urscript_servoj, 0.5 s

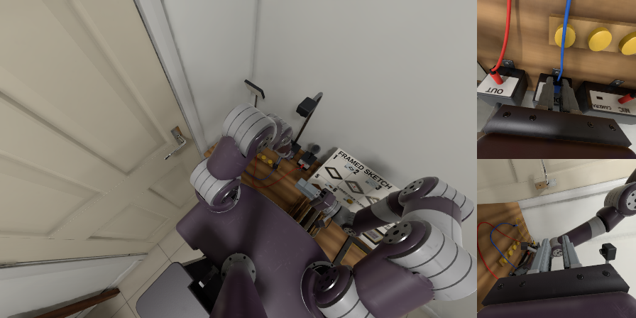R joints 5 53 42 98 -95 -89 76, 314 10 270, 0 100 0, 0 0 100, 24. L joints -4 44 79 36 13 -5 -10, 508 159 52, 43 -1 -90, 2 100 -1, 16. Torso joints 856. Base. Camera -10 42 931, 33 30 -90, 67 -74 0
servoj([0.0952, 0.9330, 0.7400, 1.7066, -1.6590, -1.5483, 1.3318]) # right
rq_move(189) # right
servoj([-0.0772, 0.7714, 1.3859, 0.6249, 0.2245, -0.0888, -0.1700]) # left
rq_move(212) # left
set_torso([0.856])
set_base([0.000, 0.000, 0.0000])

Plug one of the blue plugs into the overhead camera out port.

servoj([0.0958, 0.9315, 0.7423, 1.7091, -1.6595, -1.5479, 1.3273]) # right
servoj([-0.0817, 0.7571, 1.3990, 0.6388, 0.2297, -0.1023, -0.1690]) # left
rq_move(255) # left
set_base([0.000, 0.000, 0.0001])
